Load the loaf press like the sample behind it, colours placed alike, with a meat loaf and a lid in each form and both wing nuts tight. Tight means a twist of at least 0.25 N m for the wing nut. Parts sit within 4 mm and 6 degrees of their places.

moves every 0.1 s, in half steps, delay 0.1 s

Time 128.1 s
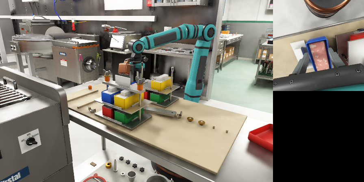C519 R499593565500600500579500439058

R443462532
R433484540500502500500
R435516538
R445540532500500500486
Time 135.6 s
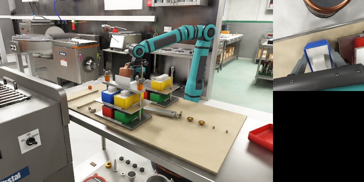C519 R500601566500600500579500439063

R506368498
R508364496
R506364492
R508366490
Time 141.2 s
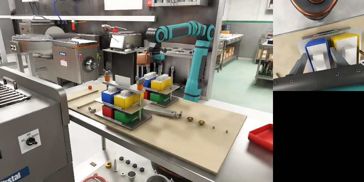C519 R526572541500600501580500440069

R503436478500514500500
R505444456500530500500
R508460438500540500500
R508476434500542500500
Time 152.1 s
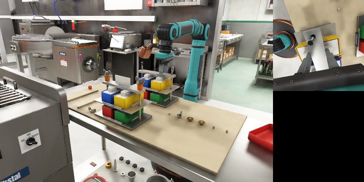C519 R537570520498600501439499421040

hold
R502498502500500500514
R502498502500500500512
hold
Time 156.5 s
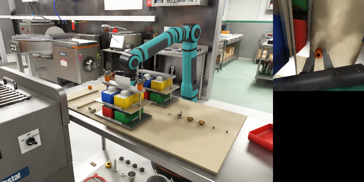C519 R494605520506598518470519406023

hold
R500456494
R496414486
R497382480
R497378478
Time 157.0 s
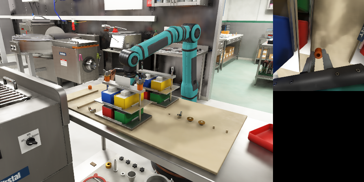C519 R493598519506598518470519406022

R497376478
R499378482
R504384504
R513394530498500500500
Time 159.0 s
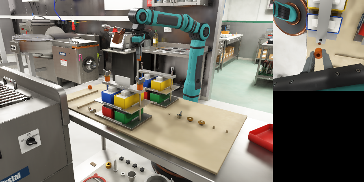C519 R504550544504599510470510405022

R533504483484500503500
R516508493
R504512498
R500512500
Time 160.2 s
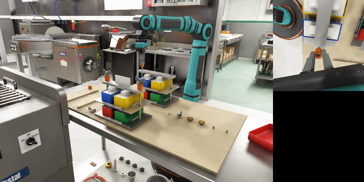C519 R508562542503600503470504405022

R502518502
R502504502
hold
hold
R502500502500500500514
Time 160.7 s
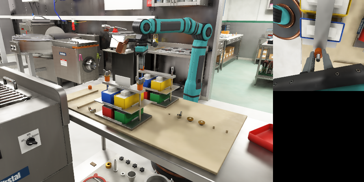C519 R508564542502600502470503405022

R502500502500500500513
hold
hold
hold
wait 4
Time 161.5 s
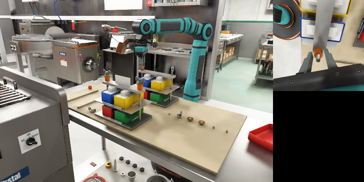C519 R508565542503600503470503405035

hold
R504468500
R498444502
R468434511
R431452524
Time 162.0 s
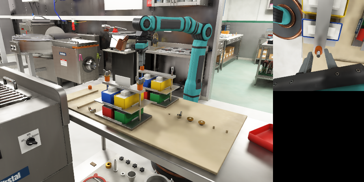C519 R507557543502600502470503405035

R403488531
R395520533500500502504
R393542535
R393550537
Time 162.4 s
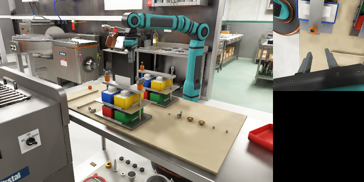C519 R488558548502600502470503405039

R391552539
R391552539500500502500
R393552539
R393554541498500504500
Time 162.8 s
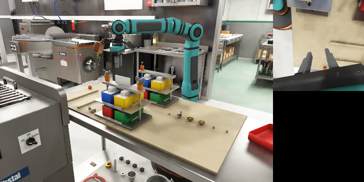C519 R467568555502600502470502405039

R393554543
R393554541
R391556537
R391556535
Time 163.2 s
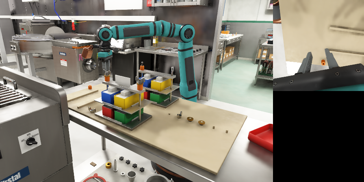C519 R447579562501600501470501405039

R395558535500500502500
R401558535
R409568533
R421572528500500504500
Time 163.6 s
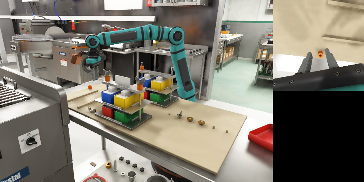C519 R427590568501600501470501405039

R451554518
R480524509
hold
hold
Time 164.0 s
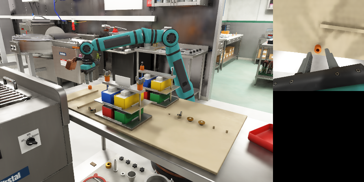C519 R421597570500600501470501405039

hold
R504512502498500500500
R504526502
R502538502
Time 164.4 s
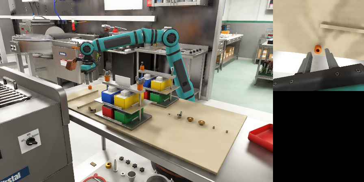C519 R421600571500600500470500405039

R500540500
R502528500
hold
hold
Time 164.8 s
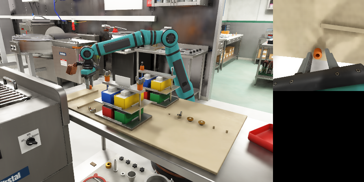C519 R421606570500600500470500405039

R502496502500500500462
hold
hold
R502496500
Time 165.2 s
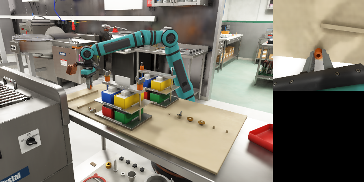C519 R421606570500600500470500405022

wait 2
R502486502
R506470500
R526442491
R551418478
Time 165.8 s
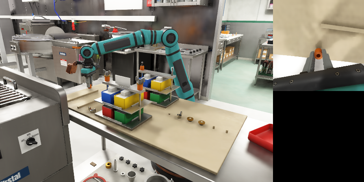C519 R422601570500600500470500405022

R577412464
R591420457
R599432455
R604436453
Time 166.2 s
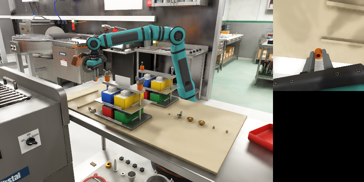C519 R437587562500600500470500405022

R608436453
R607436455
R605436455
R603438455
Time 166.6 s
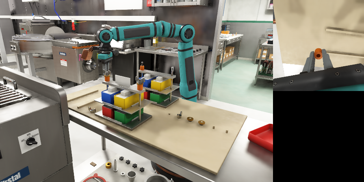C519 R457575554499600500470500405022

R604440451
R604438451
R604438451
R602438453
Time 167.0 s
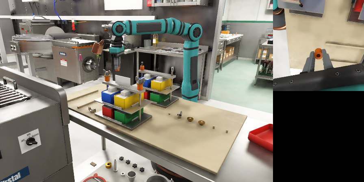C519 R473566546500600500470500405022

R602440453
R602440451
R604446449
R608452449
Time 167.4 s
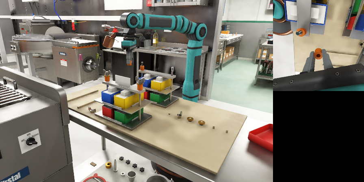C519 R494554536499600500470500405022

R612460449
R614466448
R614472446
R614476446
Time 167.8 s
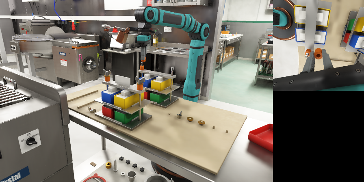C519 R515548526499600500470500405022

R616476448
R616482450
R609510455
R593540461
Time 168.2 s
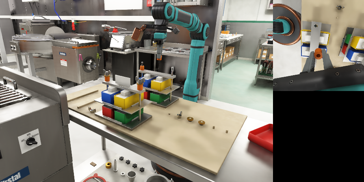C519 R536545517499600500470500405022

R559540476
R526520491
hold
hold
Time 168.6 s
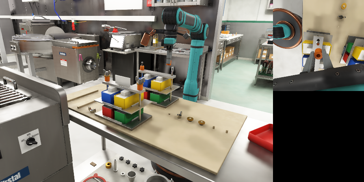C519 R543551514500600500470500405022

hold
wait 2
R520500493
R538504485
R534506485
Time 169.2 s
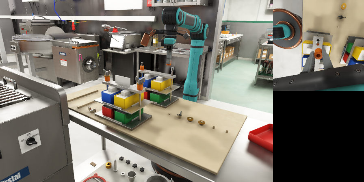C519 R545551513500600500470500405022

R516508493500500498500
R502510498
R500512500
hold
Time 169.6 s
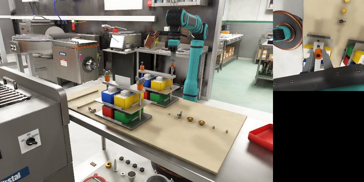C519 R548553511501600500470500405022

hold
hold
hold
R502534502
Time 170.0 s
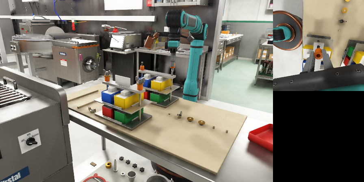C519 R548554511501600500470501405022

R502564502
R500566500
R500542500
R500518500
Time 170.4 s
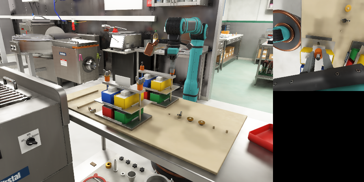C519 R548564511501600500470501405022

hold
R500500500
hold
hold
R500498502
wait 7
R500498502500500500514
R500498502500500500512
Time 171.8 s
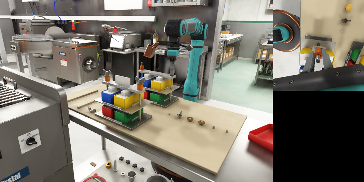C519 R548565511501600500470501405022

hold
hold
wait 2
R502472500
R502446498
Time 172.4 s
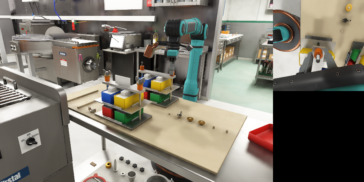C519 R548565511501600500470501405034

R502430498
R504430494
R513434468
R526444439
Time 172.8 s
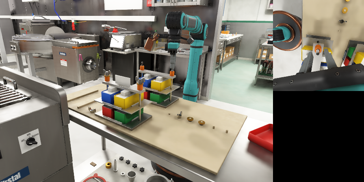C519 R548553510501600500470500405034

R537480415
R541518409500500500511
R543554411
R541572415
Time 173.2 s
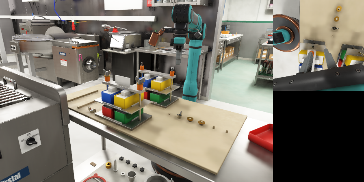C519 R554551495500600501470501405045

R541580419
R540580421498500500500
R538580421
R539580419
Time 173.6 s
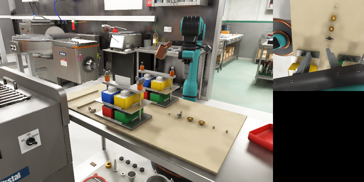C519 R562565479500600501470501405045

R535580417
R535580417
R532586425
R530592431
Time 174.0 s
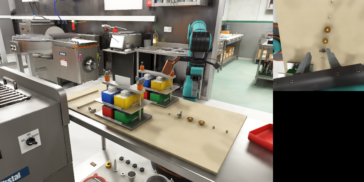C519 R568581464500600501470501405045

R528596437
R526596443
R519566463
R508528484
